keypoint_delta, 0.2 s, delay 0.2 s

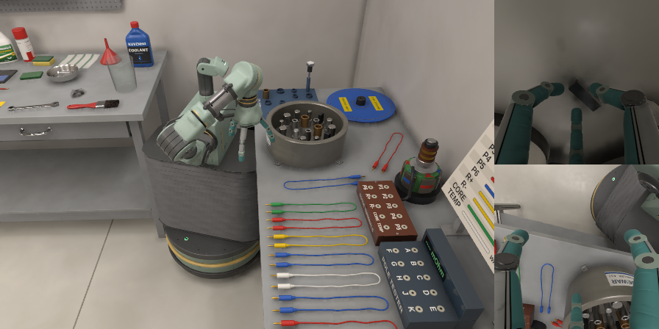R -14 722 1016, 0 100 0, 27 0 96, 142, tips 0 -82 147, 71 41 147, -71 41 147. L 62 1670 1750, 0 100 0, 76 0 -65, 43, tips 0 30 147, 25 -14 147, -25 -15 147. Base. Camera 1707, -2 63 78, 100 2 0

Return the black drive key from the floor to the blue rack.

R500500500i500500500 L494515492510500508487500489t500500500i500500500m499499500 B500500500
